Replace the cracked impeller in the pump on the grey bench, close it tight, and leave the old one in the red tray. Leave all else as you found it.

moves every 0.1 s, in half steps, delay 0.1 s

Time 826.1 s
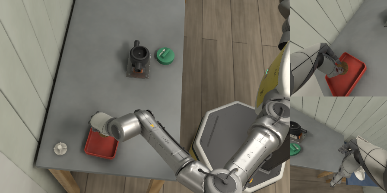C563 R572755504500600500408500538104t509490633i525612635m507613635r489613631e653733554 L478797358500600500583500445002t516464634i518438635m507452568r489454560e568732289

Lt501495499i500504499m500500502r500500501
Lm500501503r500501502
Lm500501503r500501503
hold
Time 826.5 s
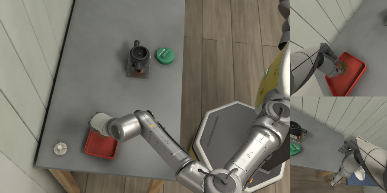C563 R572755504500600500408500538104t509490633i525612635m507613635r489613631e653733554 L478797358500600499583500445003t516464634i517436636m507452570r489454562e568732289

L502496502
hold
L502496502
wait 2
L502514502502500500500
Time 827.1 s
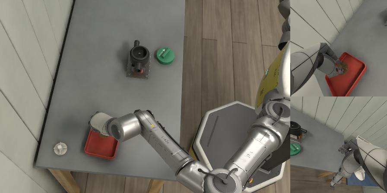C563 R572755504500600500408500538104t509490633i525612635m507613635r489613631e653733554 L478797358500600499583500445003t516464634i517437636m507453571r489454564e568732289

L502532502
L502540500500500502500
L502536500
L502526502
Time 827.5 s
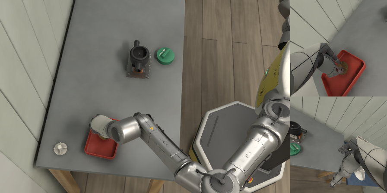C563 R572755504500600500408500538104t509490633i525612635m507613635r489613631e653733554 L478802358500600500583500445003t516464634i517437636m507453571r489454564e567734289

L502514502
hold
L504500499
hold
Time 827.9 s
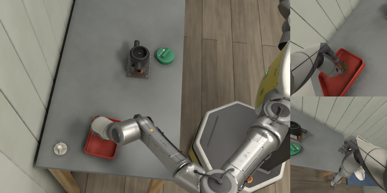C563 R572755504500600500408500538104t509490633i525612635m507613635r489613631e653733554 L478806358499600500583501445003t516464634i517437636m507453571r489454564e566735289

hold
L502498500t501496499i501504499m500500501
Lt500499500i500501500m500500501
Lt500501500i500499500m500500499
Lm500500499
Lt500501500i500499500
L502496500t500501500
L502488502t499503500i499497500
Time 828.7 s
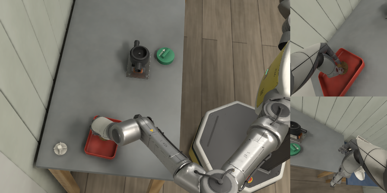C563 R572755504500600500408500538104t509490633i525612635m507613635r489613631e653733554 L478806358499600500583501445005t516465634i517435636m507453571r489454564e567735289

L502480502t499506500i499493500m500500502r500501502
L502466500m500499504r500502505
L495456497t500502500m499500504r500501505
L474460490500498500500m499499504r500501505
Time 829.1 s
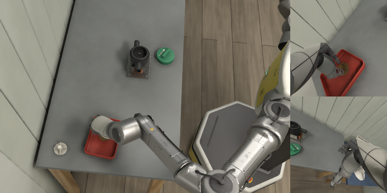C563 R572755504500600500408500538104t509490633i525612635m507613635r489613631e653733554 L478803358499600500583501445013t515470634i516429636m507452573r489456566e567735289

L448474480500496500500i500500499m500500502e474492529
L414486469500494500500m500500502
L390492459500492500500m500500502r500500501
L379494455500490500500m500500502
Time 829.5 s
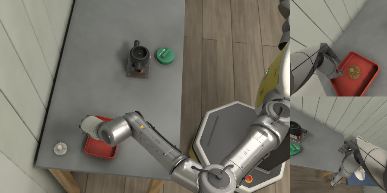C563 R572755504500600500408500538104t509490633i525612635m507613635r489613631e653733554 L467797354500600501585500447013t515470634i517428635m507452577r489457571e563733293

L381494453498490502500m500500502
L398496460498492502500
L422502468498494502500m500501502
L456518481498496502500
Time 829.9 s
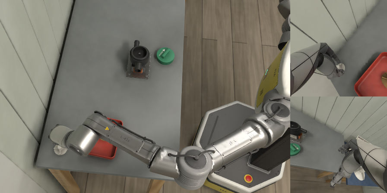C563 R572755504500600500408500538104t509490633i525612635m507613635r489613631e653733554 L443796344501600501588500452013t515470634i517428635m507452579r489457571e549740309

L485530492
L497522496
hold
hold
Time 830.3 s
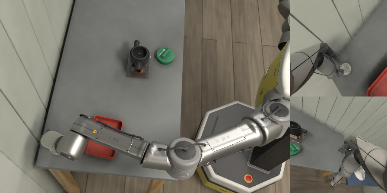C563 R572755504500600500408500538104t509490633i525612635m507613635r489613631e653733554 L436801342500600501588500453013t515470634i517428635m507453580r489457571e545745316

hold
L503508504t501496500i500502500
L503520506498500502500t501495500i500504500
L503526506t501495500e493510507
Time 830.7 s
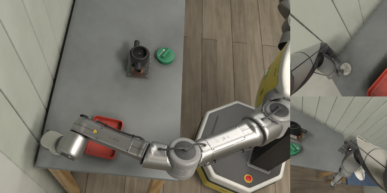C563 R572755504500600500408500538104t509490633i525612635m507613635r489613631e653733554 L436802342500600501588500453012t515469634i517428635m507453580r489457571e544745316

L502524502t501495500i500504500e494508511
L502512502t501496500i500504500
L504504499t501496500i500504500
L504500499t500498500i500505500
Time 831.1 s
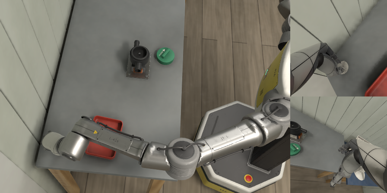C563 R572755504500600500408500538104t509490633i525612635m507613635r489613631e653733554 L436807343499600500588501453004t516463634i517432635m507453580r489457571e544746316

Lt500497499i500503499m500500499
Lt500493497i501507497m500500497r500500498
L504494499t501488496i502510496m500500496r500500497
L504474501t501489497r500500497
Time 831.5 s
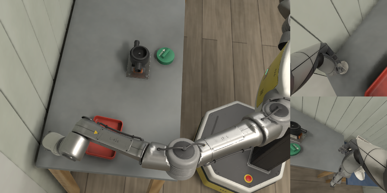C563 R572755504500600500408500538104t509490633i525612635m507613635r489613631e653733554 L436807343499600500588501453002t516462635i517434636m507453580r489457571e544746316

L507454505t501490497m500500497r500500497
L522452525t500490497m500500497r500500497
L541462550500502500500t501490497m500500497r500500497
L561470575500504500500t501490497m500500497r500499497
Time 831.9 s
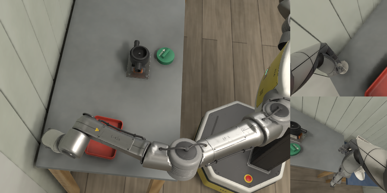C563 R572755504500600500408500538104t509490633i525612635m507613635r489613631e653733554 L438801345499600500588501453001t517461634i517435635m507453575r489456567e546742314

L574472595500504498500t501490497m500500497r500499497e521460480
L582472604500504498500e516460489
L582474604500506500500t501490497m500500497r500499497e512468496
L582474604502506500500e507476503
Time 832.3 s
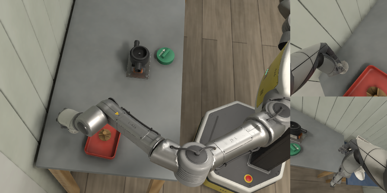C563 R572755504500600500408500538104t509490633i525612635m507613635r489613631e653733554 L449796361499600499587500451001t517461634i517435635m507453572r489456563e551734308

L582474606502506498500e500480512
L582474606t501490497m500499498r500499499e497480519
L582474604500506498500e492480526
L582474604e489482532
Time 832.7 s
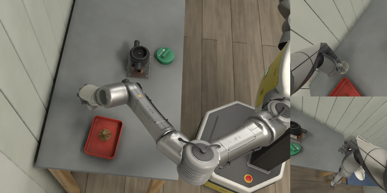C563 R572755504500600500408500538104t509490633i525612635m507613635r489613631e653733554 L469790386499600500585501448001t517461634i517435635m507453569r489454561e553728309

L582474604502506500500e486482539
L582474604502506500500e483482547
L580474605500506498500e483478556
L580474605500506498500
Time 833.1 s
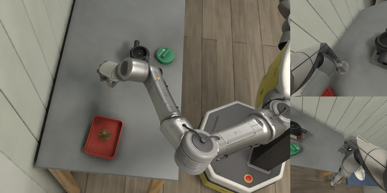C563 R572755505500600500408500538104t509490633i525612635m507613635r489613631e653733554 L485785409499600500583501445001t517461634i517435635m507452568r489454560e550724316

L582478604
L582484602500504500500
L577490597500506500500e484484576
L561500575e488488563
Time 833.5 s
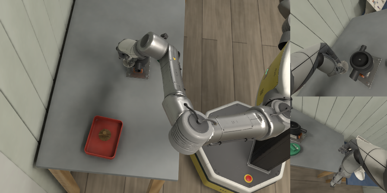C563 R572755505500600500408500538104t509490633i525612635m507613635r489613631e653733554 L502780431499600499582500442001t517461634i517435635m507452568r489454560e546720330

L540504548502504500500e491498546
L520504521502502500500
L507500503
L502498498
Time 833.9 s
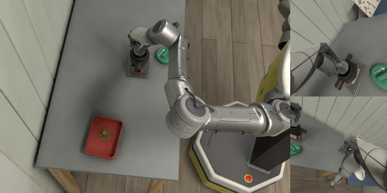C563 R572755505500600500408500538104t509490633i525612635m507613635r489613631e653733554 L511781444499600499580500440001t517461634i517435635m507452568r489454560e545718339

hold
hold
hold
L501500496
hold
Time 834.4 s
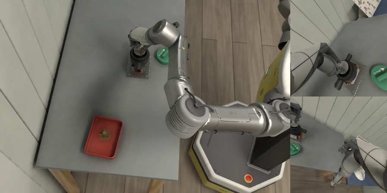C563 R572755505500600500408500538104t509490633i525612635m507613635r489613631e653733554 L511781444500600500580500440001t517461634i517435635m507452568r489454560e545718339

hold
L500498498
hold
L502498498
L503500495500498500500
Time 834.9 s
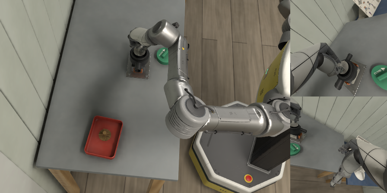C563 R572755505500600500408500538104t509490633i525612635m507613635r489613631e653733554 L511781443500600500580500440001t517461634i517435635m507452568r489454560e545719339

L503506493500494500500
L503510493500494500500
L504514497500496500500
L502514498
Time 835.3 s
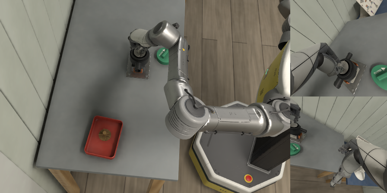C563 R572755505500600500408500538104t509490633i525612635m507613635r489613631e653733554 L511783442500600500582500443001t517461634i517435635m507452568r489454560e545719339

L502514498
L502514498
L502516500
L502514498
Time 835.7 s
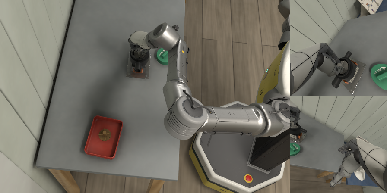C563 R572755505500600500408500538104t509490633i525612635m507613635r489613631e653733554 L511785442500600500582500443001t517461634i517435635m507452568r489454560e544721339

L502510498
L502504498
L502502498
hold
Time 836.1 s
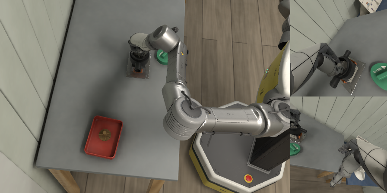C563 R572755505500600500408500538104t509490633i525612635m507613635r489613631e653733554 L511788442500600500582500443001t517461634i517435635m507452568r489454560e543722339

hold
Lt501495499i501505499
L502500498t500499500i500500501
L502498498t500501500i500499500
hold
L500498498t500501500i500499499
L502494498t500501500
L502488498t499505500i499495500m500500501r500500501
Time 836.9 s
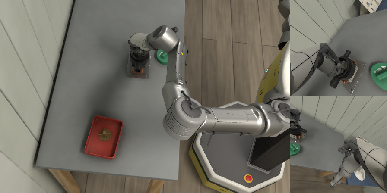C563 R572755505500600500408500538104t509490633i525612635m507613635r489613631e653733554 L511788442500600500582500443004t516463634i517433635m507452568r489454560e543722339

L502480498t498509499i499493500m500502504r500502505
L504470499t499508500m500501508r500501506
L511462502500502500500i500498500r500501506e509476505
L536470512500504500500m499500507r500501506
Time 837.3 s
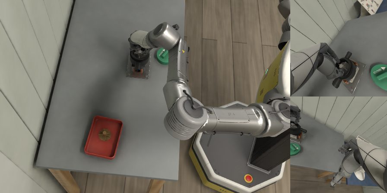C563 R572755505500600500408500538104t509490633i525612635m507613635r489613631e653733554 L512784442500600500582500443014t515470634i516426635m507454572r489455565e544720339

L567486524500506500500m499500502
L595502535500510500500m500500502r500501503
L608514541500514500500m500500502
L598540539500514500500e489510546
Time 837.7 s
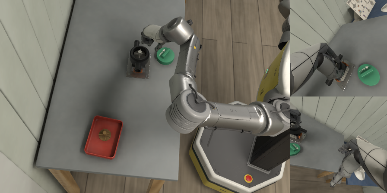C563 R572755505500600500408500538104t509490633i525612635m507613635r489613631e653733554 L527782449499600500579500438016t515472634i517426635m507453578r489457571e545717343

L573566527500512498500m500499502e485528543
L543572515500508498500m500499501e481540530
L519562505502504498500e483542517
L508534499e489528506
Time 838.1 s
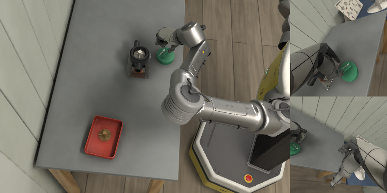C563 R572755505500600500408500538104t509490633i525612635m507613635r489613631e653733554 L540794455499600499574500433016t515472634i517426635m507453580r489457571e542721351

L504510497
hold
L502498498500502500500
hold
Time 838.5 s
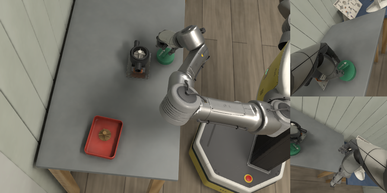C563 R572755505500600500408500538104t509490633i525612635m507613635r489613631e653733554 L541797455500600500573500432016t515472634i517426635m507453580r489457571e541724352

hold
L500510498500484500500t500498500
L502520498500472502500t501495500i500503500
L504526497500480502500t501495500
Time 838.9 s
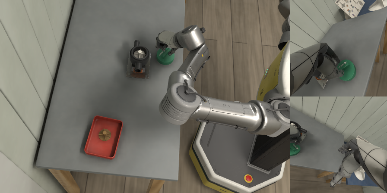C563 R572755505500600500408500538104t509490633i525612635m507613635r489613631e653733554 L541799455500600500578500437015t515471634i517426635m507453580r489457571e541725353

L504524497t501495500i500503500
L502518498500498500500t501496500i500503500
L502510498t501496500i500503500
L502504498t501496500i500503500
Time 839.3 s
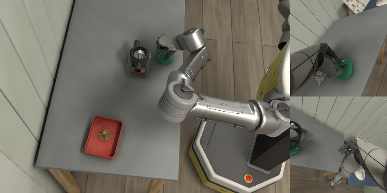C563 R572755505500600500408500538104t509490633i525612635m507613635r489613631e653733554 L541804455500600500582500442007t516465634i517430635m507453580r489457571e539728356

L502502498t501496500i500504500
Lt501496500
L500494498t501496500i500504500
L500474498t501496500i500504500
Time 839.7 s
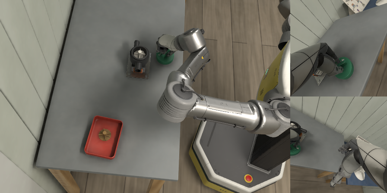C563 R572755505500600500408500538104t509490633i525612635m507613635r489613631e653733554 L541804454500600500582500442001t517461634i517434635m507453580r489457571e539729356

L502450498t500499500i500501500e511466492
L504424497t500495498i500505498m500500499r500500499e518448489
L500402498t501491497i502509497m500500496r500500497e526438484
L487400492500498500500t501489496i502510496e527442479
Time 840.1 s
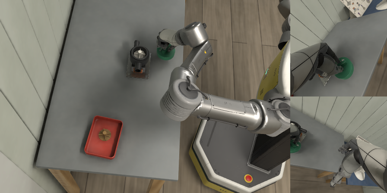C563 R572755505500600500408500538104t509490633i525612635m507613635r489613631e653733554 L541792454500600500582500442000t517460634i517435635m507453580r489457570e541722354

L471412486500492500500t501489496m500500497r500500497e523454478
L444438477500486500500t501489496i501510497m500500497r500500497e514474475
L420462467500480500500t501490497m500500497r500500497
L402480459500476500500t500490497m500500497r500499497
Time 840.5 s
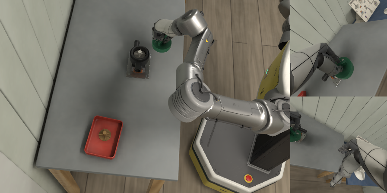C563 R572755505500600500408500538104t509490633i525612635m507613635r489613631e653733554 L532776451500600500586500449000t517459634i517435635m507452575r489457566e546712349

L398490460500474500500t501490497m500500497r500499497
L418498467500480502500t501489497m500500497r500499497
L445502476500486502500t501489497m500500497r500499497
L475502486t501489497m500500497
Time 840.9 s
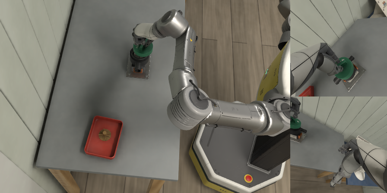C563 R572755505500600500408500538104t509490633i525612635m507613635r489613631e653733554 L513775444500600500593500463000t517459634i517436635m507452571r489455562e546714344

L495500495t501490496m500499497r500499498
Lt501490496r500498499
Lt501490496
L502500498t501490497
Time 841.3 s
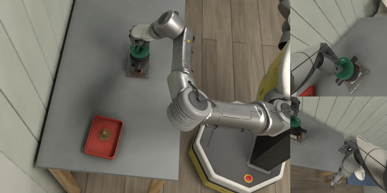C563 R572755505500600500408500538104t509490633i525612635m507613635r489613631e653733554 L511775443500600500594500465000t517459634i517436635m507451568r489454560e546715344

L504508497t501490497
L504516497498500500500t500490497
L504518499t501490497e497504509
L502516500t500490497
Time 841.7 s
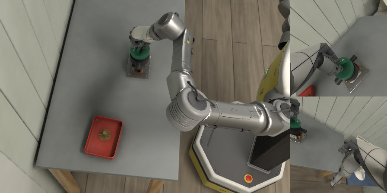C563 R572755505500600500408500538104t509490633i525612635m507613635r489613631e653733554 L511778443500600499593500465000t517459634i517436635m507451568r489453560e545716344

L502510498t500490497
L502508498500502500500t500490497
L502504498500518500500t500490497
L502500498502538500500t500489496
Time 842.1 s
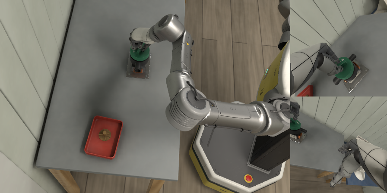C563 R572755505500600500407500538104t509490633i525612635m507613635r489613631e653733554 L512780443500600499593500463000t517459634i517436635m507451568r489453560e545716344

L502500498502556500500t500489496
L500500498500566500500t500489496e500516464
L500500498500570500500t500490497
L502500498502566500500t500490497
